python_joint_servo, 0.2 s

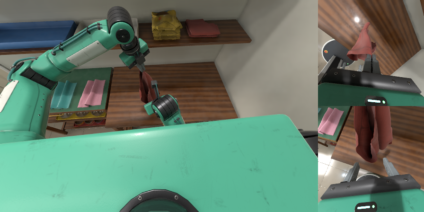R joints -2 -5 -42 138 -16 -104 8, 389 3 1019, 54 24 -81, 41 -91 0, 70. L joints 74 27 -67 115 75 -99 117, 517 33 1147, 17 -17 -97, 55 -80 24, 2. Torso joints 757. Base. Camera 117 -6 1527, 44 -5 -89, -11 -99 0
right.servo_j([-0.033, -0.091, -0.741, 2.407, -0.271, -1.821, 0.138])
right.gripper.move(0.070)
left.servo_j([1.297, 0.463, -1.166, 2.008, 1.301, -1.732, 2.047])
left.gripper.move(0.002)
torso.move(0.757)
base.move(0.000, 0.000, 0.000)

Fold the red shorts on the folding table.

right.servo_j([-0.038, -0.085, -0.735, 2.386, -0.265, -1.792, 0.142])
left.servo_j([1.297, 0.463, -1.166, 2.008, 1.301, -1.733, 2.048])
left.gripper.move(0.000)
